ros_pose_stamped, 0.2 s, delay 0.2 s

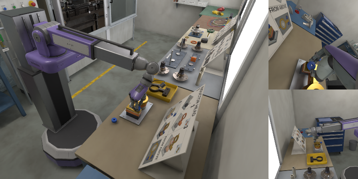R 728 -37 953, 1 0 -100, -29 -96 0, 18, tips 6 31 120, 25 62 123, 7 66 123, -8 29 65, -17 31 57. Camera 1012 -617 1594, -37 69 -62, 86 51 4
pose: {position: {x: 0.7277, y: -0.0370, z: 0.9527}, orientation: {x: -0.989, y: 0.145, z: -0.005, w: 0.001}}
gripper: {position: 0.0184}
thumb: {thumb_x: 0.0056, thumb_y: 0.0307, thumb_z: 0.1201}
index: {index_x: 0.0246, index_y: 0.0623, index_z: 0.1227}
middle: {middle_x: 0.0069, middle_y: 0.0658, middle_z: 0.1232}
ring: {ring_x: -0.0076, ring_y: 0.0285, ring_z: 0.0648}
little: {little_x: -0.0166, little_y: 0.0305, little_z: 0.0566}

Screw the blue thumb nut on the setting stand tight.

pose: {position: {x: 0.7259, y: -0.0357, z: 0.9526}, orientation: {x: -0.903, y: 0.429, z: -0.012, w: 0.004}}
gripper: {position: 0.0000}
thumb: {thumb_x: 0.0270, thumb_y: 0.0594, thumb_z: 0.1068}
index: {index_x: 0.0211, index_y: 0.0454, index_z: 0.1179}
middle: {middle_x: 0.0049, middle_y: 0.0495, middle_z: 0.1162}
ring: {ring_x: -0.0080, ring_y: 0.0290, ring_z: 0.0636}
little: {little_x: -0.0161, little_y: 0.0305, little_z: 0.0573}
